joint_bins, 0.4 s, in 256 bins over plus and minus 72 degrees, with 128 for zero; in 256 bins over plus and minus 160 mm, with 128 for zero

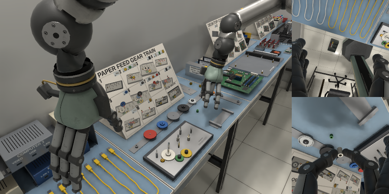R joints 109 71 -122 132 -59 -7 24, 419 -265 900, 18 22 -96, -56 83 9, 7, tips 0 -14 144, 23 86 141, 0 11 146, -23 86 141. L joints -18 145 18 113 -56 42 -125, 474 340 1121, 0 0 -100, 0 -100 0, 126, tips 0 76 145, 23 -74 147, 0 -74 147, -23 -74 147. Torso joints 726. Base. Camera 233 533 1426, 44 -71 -55, -87 -49 -5

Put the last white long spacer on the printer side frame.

121 104 134 129 132 123 143 0 128 128 128 128 128 128 128 128 128 128 128 128 128 128 128 129 128 127 128 255 128 128 128 128 128 128 128 128 128 128 128 128 131 128 128 128
